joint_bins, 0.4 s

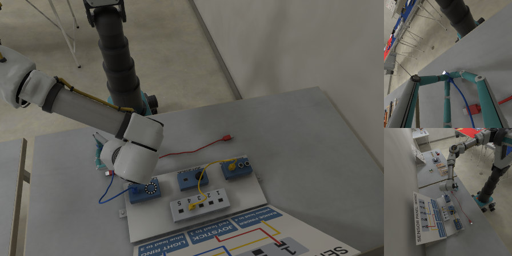R joints 82 15 -111 71 113 -104 31, 455 -148 839, -65 -30 -70, 63 30 -72, 7, tips 0 -5 197, 12 4 199, -11 4 199. Torso joints 402. Camera 850 -62 1503, -46 28 -84, 39 92 9

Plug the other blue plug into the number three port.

130 129 128 131 130 127 129 18 128 128 128 128 128 128 128 128 128 128
